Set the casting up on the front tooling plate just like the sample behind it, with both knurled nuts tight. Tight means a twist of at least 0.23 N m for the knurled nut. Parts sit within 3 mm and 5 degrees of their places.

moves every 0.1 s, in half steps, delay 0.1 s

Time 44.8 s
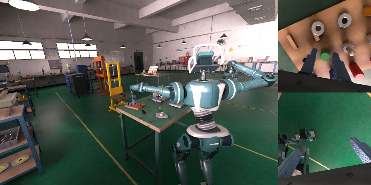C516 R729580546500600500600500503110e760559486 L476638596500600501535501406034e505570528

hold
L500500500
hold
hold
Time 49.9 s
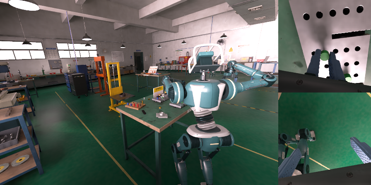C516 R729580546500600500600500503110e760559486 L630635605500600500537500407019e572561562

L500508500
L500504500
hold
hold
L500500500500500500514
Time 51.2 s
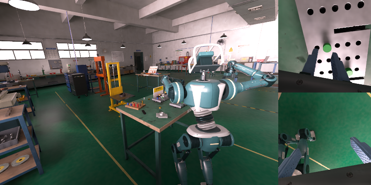C516 R730580546500600500600500503110e760559486 L625630605500600501537501407030e569559561

L391486486e402472477
L390492487e404480471
L390496487
L390494487
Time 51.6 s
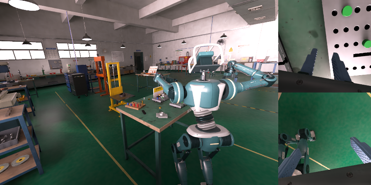C516 R729580546500600500600500503110e760559486 L602627602500600501537501407034e549553557

L391492486
L391492486500502500500
L390494487
L390494487
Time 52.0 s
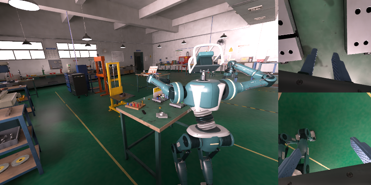C516 R729580546500600500600500503110e760559486 L579626599500600501536501407034e530552548

L390494487e438502449
L391496486e444502448
L390498487
L388498489
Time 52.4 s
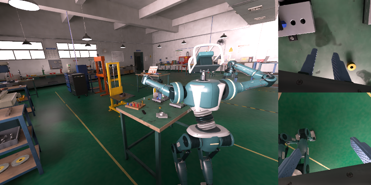C516 R729580546500600500600500503110e760559486 L556625596500600501536501407034e516553537

L388498489
L388496489
L388496486
L391494486499502502500e474508458
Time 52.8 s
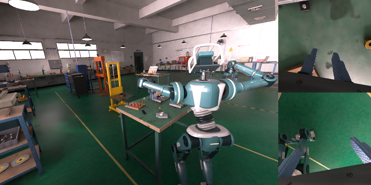C516 R729580546500600500600500503110e760559486 L532624594500600501536501407034e506557526

L391492488e481506466
L388494489e483510470
L388498489e486510475
L390510487e487522480
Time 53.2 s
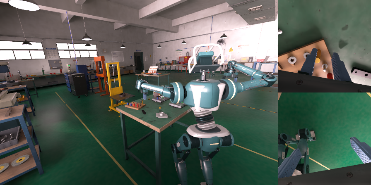C516 R730580546500600500600500503110e760559486 L509623591500600501535500406034e501559518

L395524486e490528487
L414536488
L442540494
L471532498
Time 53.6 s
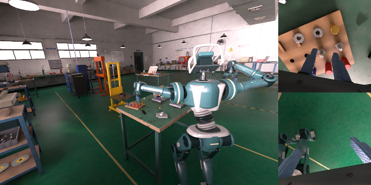C516 R729580546500600500600500503110e760559486 L488628589500600500535500406034e499564515

hold
L500504500
hold
L500500500
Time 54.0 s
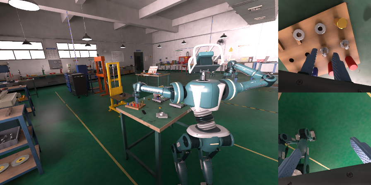C516 R729580546500600500600500503110e760559486 L486632589500600500535500406034e499565516

L500508500
L500522500
L501532498
L501530498
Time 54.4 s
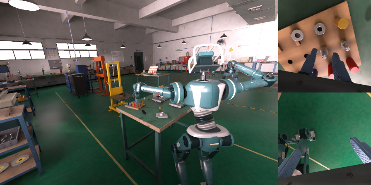C516 R729580546500600500600500503110e760559486 L486635589500600500535500406034e499566516

L501520498501502498500
L500510500
L500502500500500500500
hold
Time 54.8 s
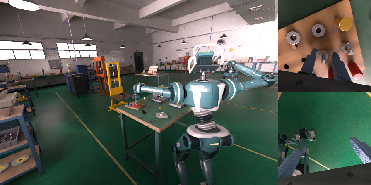C516 R729580546500600500600500503110e760559486 L486638588500600501534501406034e499567516

L500500500500500500466
L500500500
hold
hold
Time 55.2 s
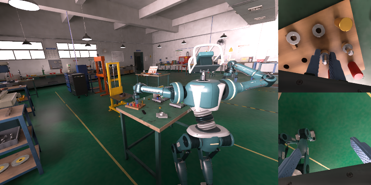C516 R729580546500600500600500503110e760559486 L486638588500600501535501406020e499567516

hold
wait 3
L502478501
L507454500
L528430503
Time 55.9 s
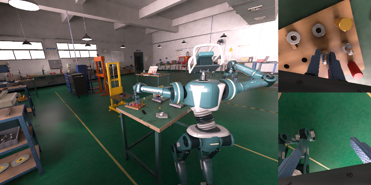C516 R729580546500600500600500503110e760559486 L486637588500600501535500406019e499567516

L552420504
L579430504
L599450504
L609474504e509478512
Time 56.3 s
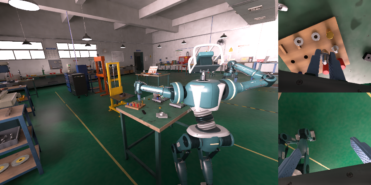C516 R729580546500600500600500503110e760559486 L497622589500600501535501406019e499563514

L611488506
L612498507500498500500
L614502508
L611502508
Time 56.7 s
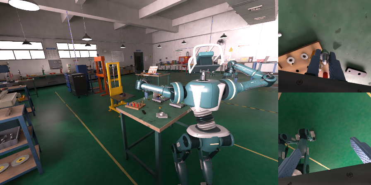C516 R729580546500600500600500503110e760559486 L520618590499600501535501406019e501559518

L612500507e529480544
L614500508e536478549
L615502506e542480554
L615502506e545484554
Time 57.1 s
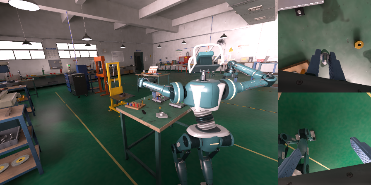C516 R729580546500600500600500503110e760559486 L544619592499600501536501407019e507555527

L613498502e549484552
L615496504500498497500e554482551
L613498502
L614502505
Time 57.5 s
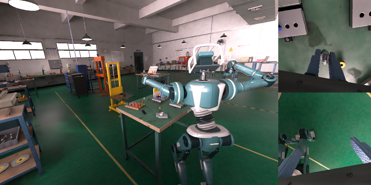C516 R729580546500600500600500503110e760559486 L568619592500600501536501407019e518552538

L616502505
L615502506
L614504505
L612506507e589498542
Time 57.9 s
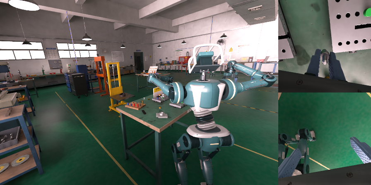C516 R729580546500600500600500503110e760559486 L592619593500600500536500407019e533550549

L614508508e595498536
L612512507
L608518506500498500500
L602524507
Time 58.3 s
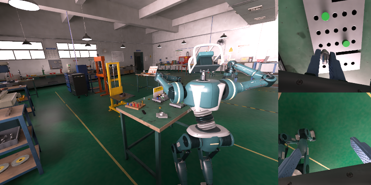C516 R729580546500600500600500503110e760559486 L616621595500600500536500407019e553551557

L598532506
L571538506
L539538504
L513524502
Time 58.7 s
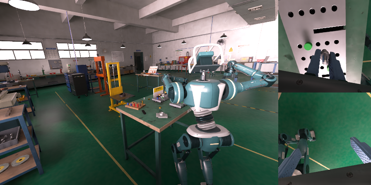C516 R730580546500600500600500503110e760559486 L636627596500600500537500407019e572557561

L504508501
hold
hold
hold
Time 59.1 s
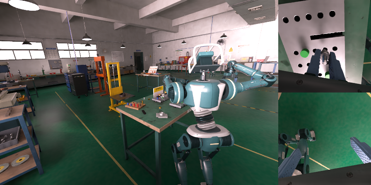C516 R729580546500600500600500503110e760559486 L638630596500600500537500407019e574559561

L500504500
L501506498
L501508498
L500506500
L500506500
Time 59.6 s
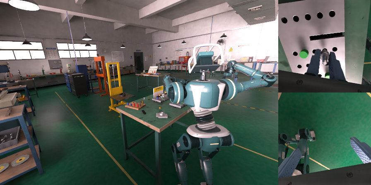C516 R729580546500600500600500503110e760559486 L638632596500600500537500407019e574559561

L500508500
L500510500
L500512500
L499514502
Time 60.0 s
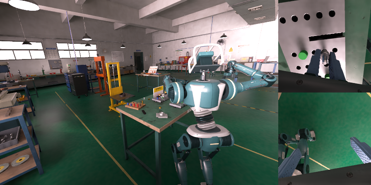C516 R729580546500600500600500503110e760559486 L638633596500600500537500407019e574560561

L500512500
L500510500
L500510500
L500506500
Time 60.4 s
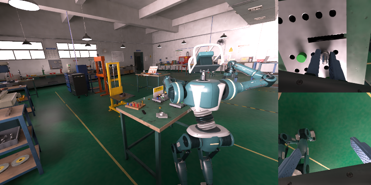C516 R729580546500600500600500503110e760559486 L638636596500600500537500407019e574561562

hold
hold
L500500500
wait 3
L500500500500500500515
L500500500500500500511
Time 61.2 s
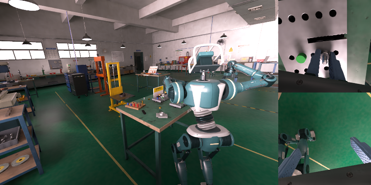C516 R729580546500600500600500503110e760559486 L638636596500600500537500407019e574562562

hold
hold
L500492500
L499472502
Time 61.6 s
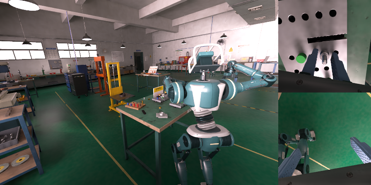C516 R729580546500600500600500503110e760559486 L638636596500600500537500407030e574562562

L486452499500500500504
L459444494
L427452490
L401472488
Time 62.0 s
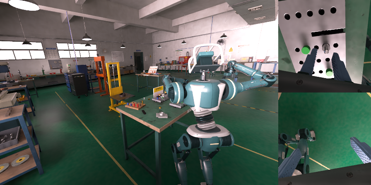C516 R730580546500600500600500503110e760559486 L635628595500600500537500407034e570557561

L385492486500500500500
L378500486
L381498486e398488463
L382496484
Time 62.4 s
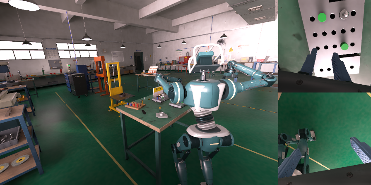C516 R729580546500600500600500503110e760559486 L612624593500600501537501407034e548553556

L388496483499502502500
L385496484
L396496485
L417498488
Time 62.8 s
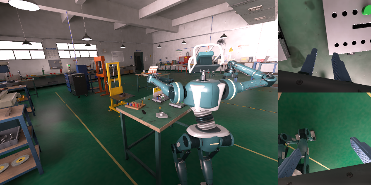C516 R729580546500600500600500503110e761559486 L588623589500600501536501407034e528552547

L446500492
L475500496
hold
L500500500
